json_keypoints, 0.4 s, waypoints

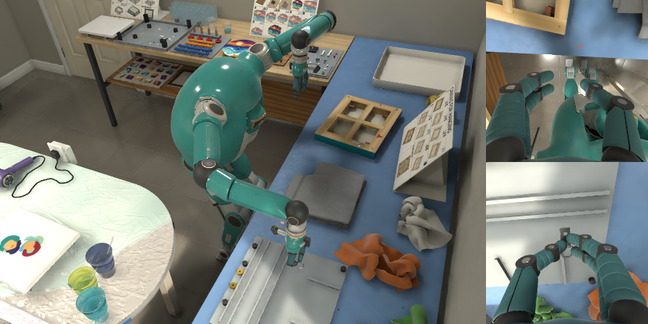R 520 -539 865, 0 0 -100, 2 100 0, 2, tips 0 -9 145, 12 8 146, -12 13 146. L 293 137 1052, 0 1 -100, -1 -100 -1, 40, tips 0 29 146, 12 -28 147, -12 -28 147. Base. Camera 773 -1305 2027, -35 65 -67, 90 42 -7
{"right": {"points": [520.0, -539.4, 985.4, 520.2, -550.2, 865.3, 520.7, -528.3, 865.4], "thumb": [0.0, -8.7, 145.1], "index": [11.5, 7.6, 146.2], "middle": [-11.5, 13.1, 146.1]}, "left": {"points": [292.7, 136.5, 1172.3, 293.1, 107.4, 1052.1, 293.5, 167.2, 1052.5], "thumb": [0.0, 29.1, 145.7], "index": [11.5, -27.9, 146.6], "middle": [-11.5, -27.9, 146.6]}, "base": [0.0, 0.0, 0.000]}

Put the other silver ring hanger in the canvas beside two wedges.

{"right": {"points": [553.4, -428.0, 1043.3, 548.5, -437.0, 923.3, 557.2, -419.0, 923.3], "thumb": [0.0, 0.2, 141.1], "index": [11.5, 1.4, 143.3], "middle": [-11.5, 7.0, 144.0]}, "left": {"points": [292.8, 136.7, 1172.2, 293.2, 107.3, 1052.0, 293.6, 167.7, 1052.4], "thumb": [0.0, 29.0, 145.7], "index": [11.5, -27.6, 147.0], "middle": [-11.5, -27.6, 147.0]}}
